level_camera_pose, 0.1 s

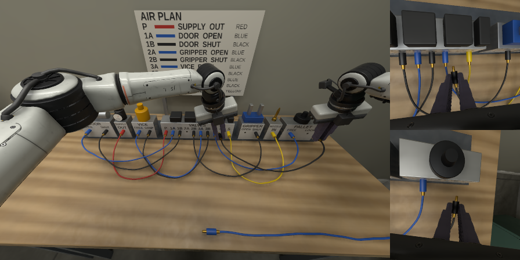R 501 366 377, 29 95 13, 96 -27 -12, 14. L 102 365 383, 25 95 19, 96 -27 8, 14. Base. Head 0 41. Camera 453, 0 66 75, 100 0 0
R625592344529595513596473488014 L526591346525595519596473508014 B500500500 E500500

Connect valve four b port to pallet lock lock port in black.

R628597349530594516595470497000 L528597351529594517596471498000
